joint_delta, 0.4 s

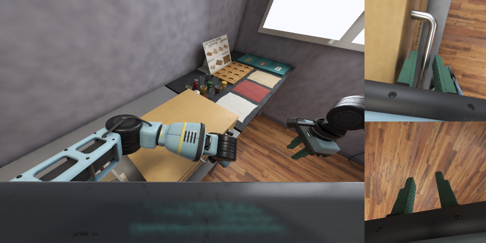R joints 106 88 -105 124 86 -84 -44, 313 -426 1012, 0 0 -100, 99 -16 0, 33. L joints 77 -9 -99 89 49 -84 56, 352 -148 901, 34 -7 -94, -69 -70 -20, 26. Torso joints 516. Base. Head 0 49. Camera 92 0 1438, 66 0 -75, 0 -100 0

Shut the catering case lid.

R500501500501500500500500 L508502506521502484509505 B500500500
